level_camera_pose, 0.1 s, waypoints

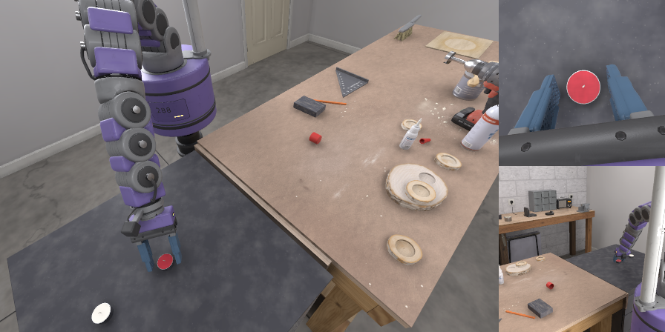R -229 560 212, 15 82 -56, -97 -1 -26, 56. Base. Camera 1469, -3 74 67, 100 4 0
R443640303515582444403499474056 B500500500

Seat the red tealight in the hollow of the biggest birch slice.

R443640303515582444404500474056
